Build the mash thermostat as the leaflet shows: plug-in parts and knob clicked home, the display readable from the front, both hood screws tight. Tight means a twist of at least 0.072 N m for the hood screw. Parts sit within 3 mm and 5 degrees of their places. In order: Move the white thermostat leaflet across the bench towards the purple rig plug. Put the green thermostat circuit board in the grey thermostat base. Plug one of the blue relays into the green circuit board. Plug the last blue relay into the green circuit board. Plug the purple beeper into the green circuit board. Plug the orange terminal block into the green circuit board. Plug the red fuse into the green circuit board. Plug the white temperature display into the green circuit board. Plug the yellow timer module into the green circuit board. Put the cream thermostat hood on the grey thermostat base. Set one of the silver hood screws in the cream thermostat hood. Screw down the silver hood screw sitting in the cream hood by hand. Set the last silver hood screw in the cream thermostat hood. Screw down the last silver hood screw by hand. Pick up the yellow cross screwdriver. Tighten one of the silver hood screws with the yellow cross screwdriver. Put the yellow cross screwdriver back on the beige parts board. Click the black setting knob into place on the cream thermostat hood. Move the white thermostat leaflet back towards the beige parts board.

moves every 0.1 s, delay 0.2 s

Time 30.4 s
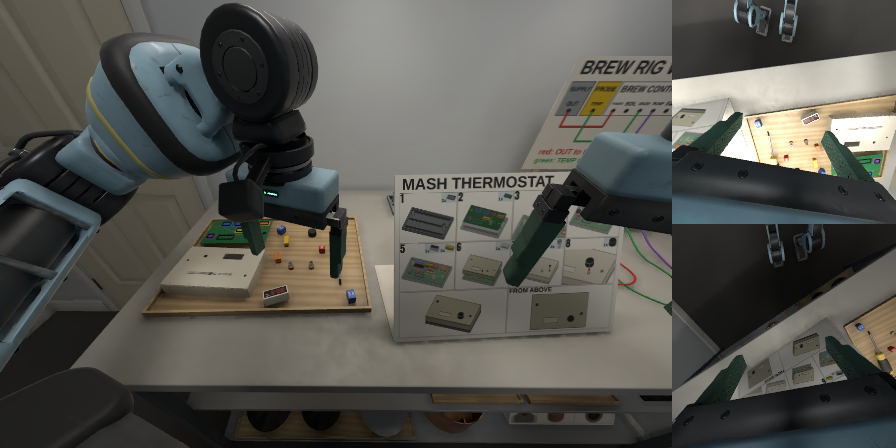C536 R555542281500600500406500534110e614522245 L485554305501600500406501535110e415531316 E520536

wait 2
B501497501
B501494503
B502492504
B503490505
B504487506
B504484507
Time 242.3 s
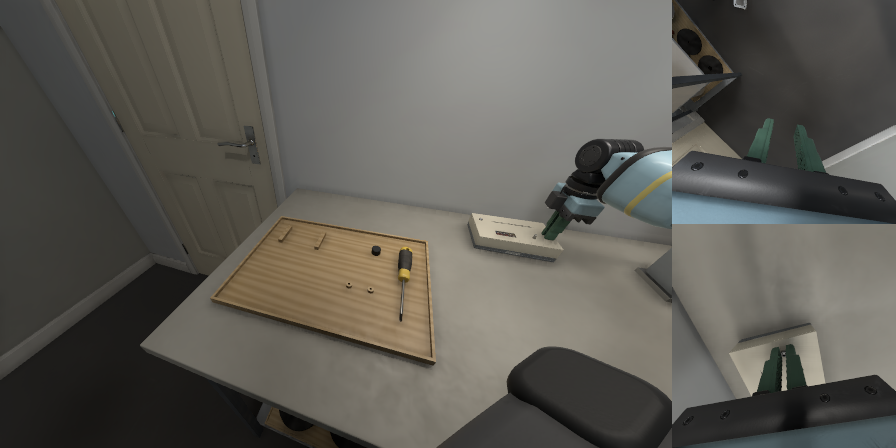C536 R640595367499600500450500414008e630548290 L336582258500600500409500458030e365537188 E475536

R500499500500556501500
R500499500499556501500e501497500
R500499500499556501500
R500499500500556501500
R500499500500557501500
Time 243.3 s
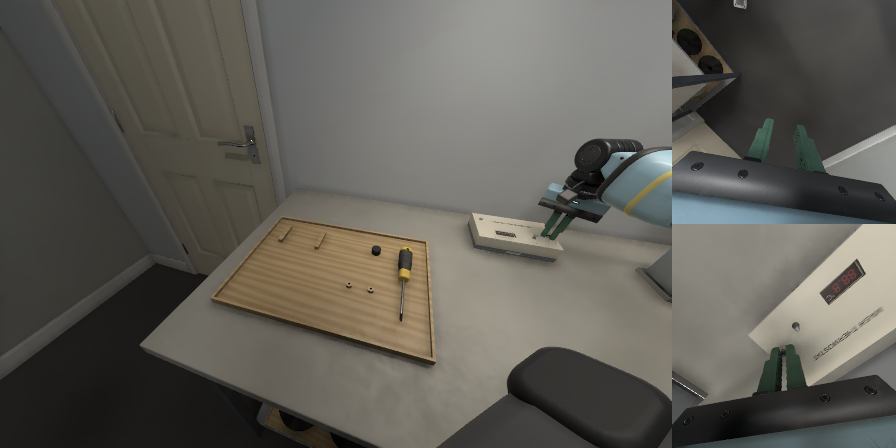C536 R640595367500600500439500579008e630548290 L337581258500600500409500458030e365537188 E475536

R500499500500556501500
R500499500500556501500
R500499500500557501500
R500499500500557501500
R500499500500556501500
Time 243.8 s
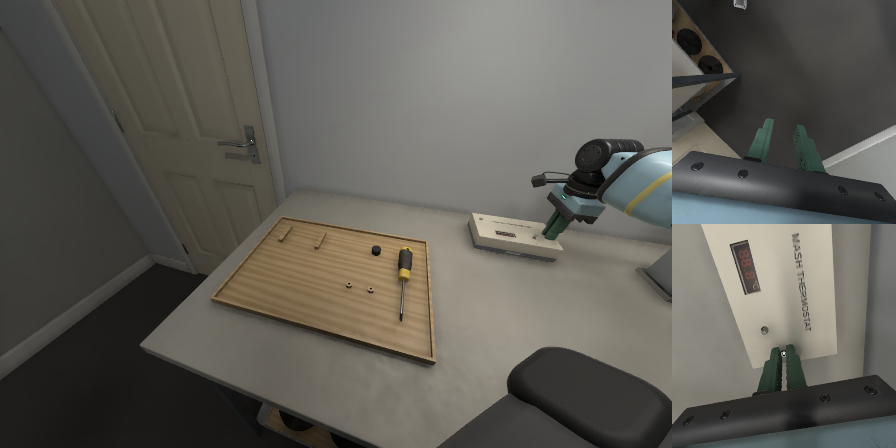C536 R640595367500600500546500589008e631548290 L337581258500600500409500458030e365537188 E475536

R500499500499552501500e501497501
R500499500499533500500
hold
hold
hold
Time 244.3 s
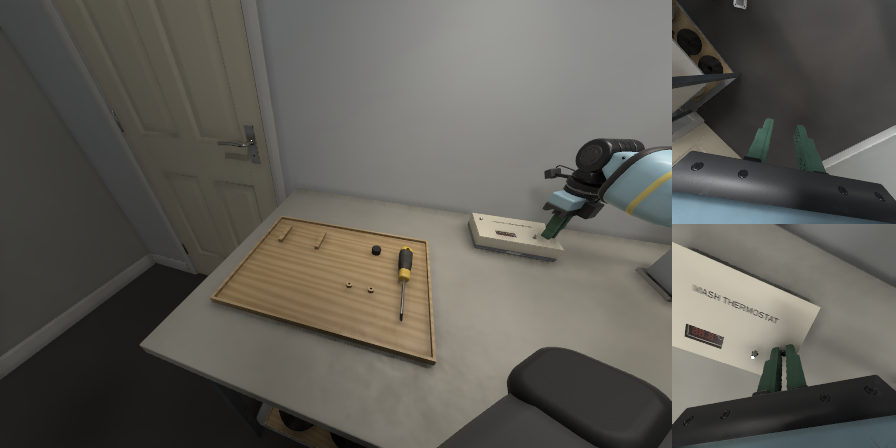C536 R640595367500600500596500529008e631547290 L337581258500600500409500458030e366537188 E475536

hold
R500499500501477500515
R500499500501454500506
R500500500500445499500
R500501500500444499500
R500501500501445499500
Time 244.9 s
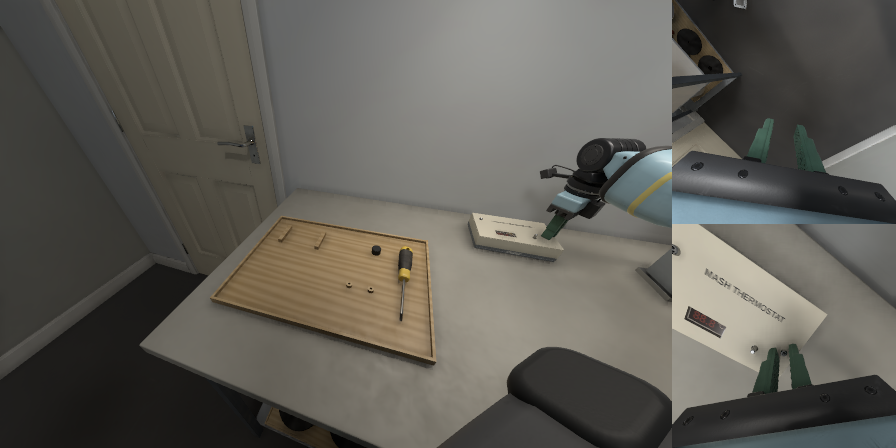C536 R640595367500600500576500565014e631547290 L337581258500600500409500458030e365537188 E475536

R500500500501445500500
R500500500500444500500
R500500500500443499500
R500500500501444499500
R500500500501444499500
